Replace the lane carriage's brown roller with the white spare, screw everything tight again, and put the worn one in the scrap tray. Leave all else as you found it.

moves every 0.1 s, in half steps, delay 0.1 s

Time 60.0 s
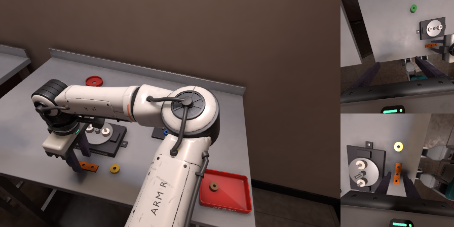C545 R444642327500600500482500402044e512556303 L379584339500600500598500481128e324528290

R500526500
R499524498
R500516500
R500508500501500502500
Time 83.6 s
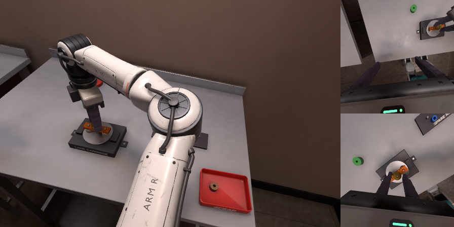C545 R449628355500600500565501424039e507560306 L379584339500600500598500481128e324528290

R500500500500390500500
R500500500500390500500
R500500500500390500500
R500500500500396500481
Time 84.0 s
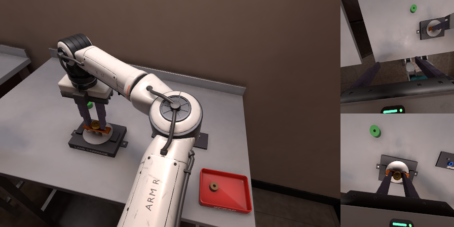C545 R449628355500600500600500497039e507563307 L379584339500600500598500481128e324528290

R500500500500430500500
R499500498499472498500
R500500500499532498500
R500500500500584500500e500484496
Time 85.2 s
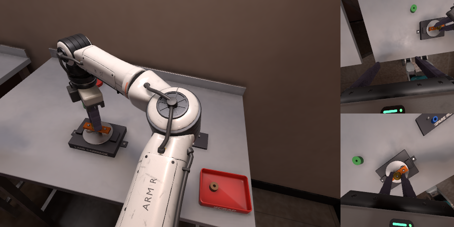C545 R449628355500600500549500413029e506560306 L379584339500600500598500481128e324528290

R500500500500610500500
R500500500500610500500
R500500500500610500500
R500500500500610500500
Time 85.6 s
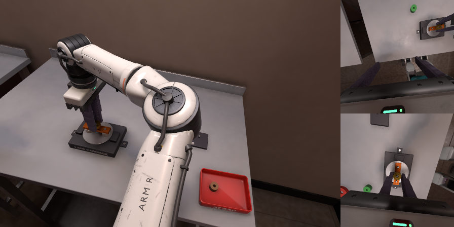C545 R449629355500600500469500405029e505557305 L379584339500600500598500481128e324528290

R500500500500610500500
R500500500500610500500e493480494
R500500500500610500500
R499500498500610500500
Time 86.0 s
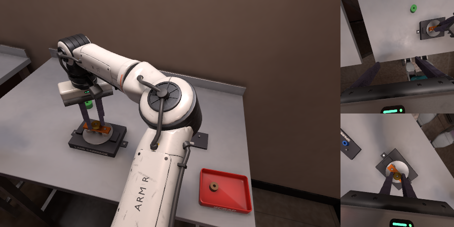C545 R449629355500600500409500459029e504553304 L379584339500600500598500481128e324528290

R499500498500610500500
R499500498500610500500
R499500498500610500500e487474490
R499500498500610500500
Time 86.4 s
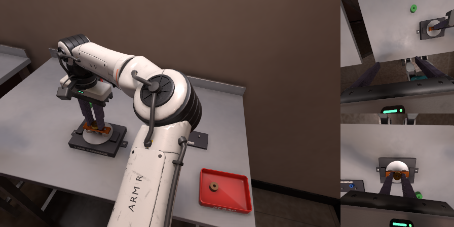C545 R449629355500600500409500541029e502549303 L379584339500600500598500481128e324528290

R499500498500610500500
R499500498500610500500
R499500498500608500500
R500500500500602500510
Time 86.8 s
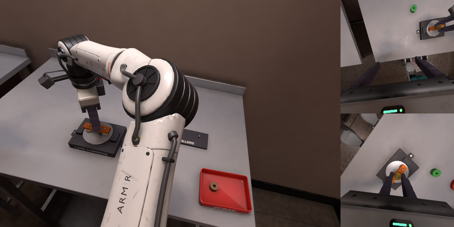C545 R449629355500600500469500595029e499544301 L379584339500600500598500481128e324528290

R500500500500572500500
R500500500500536500500
R500500500500514500500
hold
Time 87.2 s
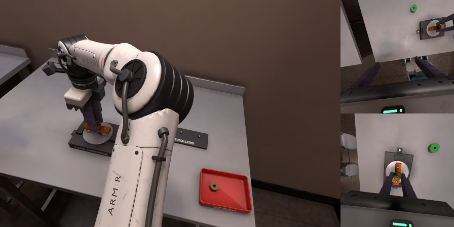C545 R449629355500600500523500597030e497542300 L379584339500600500598500481128e324528290

R500500500
hold
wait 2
R500500500500452500500
R500500500500406500500
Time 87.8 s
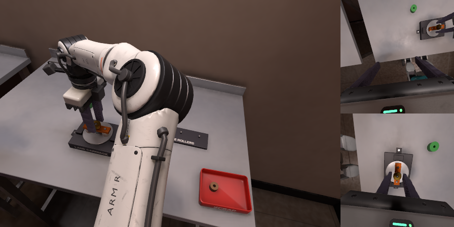C545 R449629355500600500524500597039e497542300 L379584339500600500598500481128e324528290

R501500502500392500500
R500500500500392500500
R500500500500390500500
R500500500500390500500e509514505
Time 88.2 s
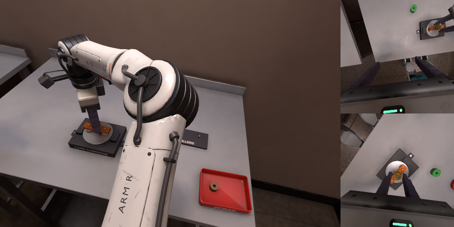C545 R449629355500600500451500587039e500546302 L379584339500600500598500481128e324528290

R500500500500390500500
R500500500500390500500
R500500500500390500500
R500500500500390500500
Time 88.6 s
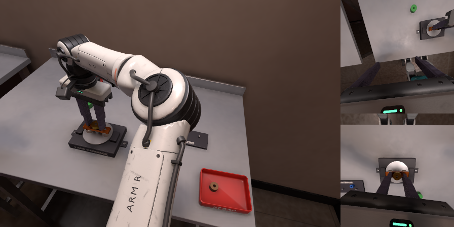C545 R449629355500600500402500522039e502550303 L379584339500600500598500481128e324528290

R500500500500390500500
R500502500500392500500
R500502500500392500500
R500500500500390500500e505510502
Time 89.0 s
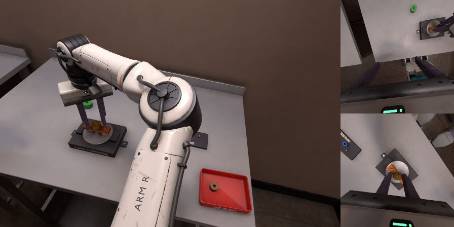C545 R449629355500600500418500443039e504554305 L379584339500600500598500481128e324528290

R500500500500390500500
R500500500500390500500
R500500500498390501500
R500500500500390500500
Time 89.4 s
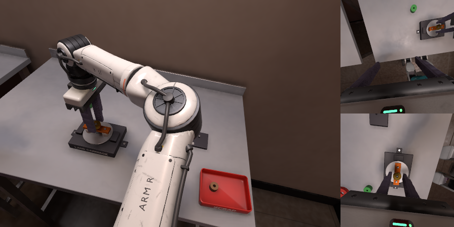C545 R449629355500600500488500401039e506557305 L379584339500600500598500481128e324528290

R500500500500390500500
R500500500500390500500
R500500500500392500500
R500500500500390500500e499506503
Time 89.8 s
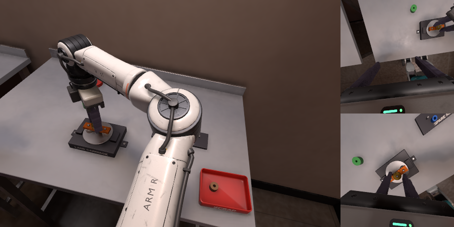C545 R449629355500600500565500424039e507561306 L379584339500600500598500481128e324528290

R500502500499390498500
R500500500499390498500
R500500500500390500500
R500500500500396500481
